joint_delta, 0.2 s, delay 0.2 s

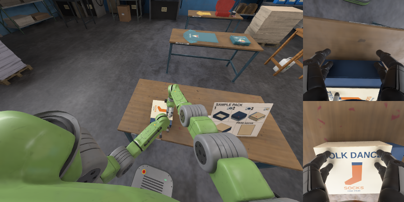R joints -21 65 -11 18 155 86 -13, 630 19 80, 0 0 -100, -99 -17 0, 112, tips 18 -64 146, 18 65 147, -18 64 146, -18 -65 146. L joints -26 -23 53 60 21 -95 -25, 453 53 30, 21 4 -98, -18 98 0, 112, tips 18 64 146, 18 -64 146, -18 -64 147, -18 65 147. Torso joints 833. Base. Camera 105 23 853, 58 18 -79, 30 -96 0

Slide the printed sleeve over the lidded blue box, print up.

R500500484512505492503501t500499500i500502500m500499500r500501501 L508519492487496506489499t501499500i500500500m500499500r500499500 B500500500
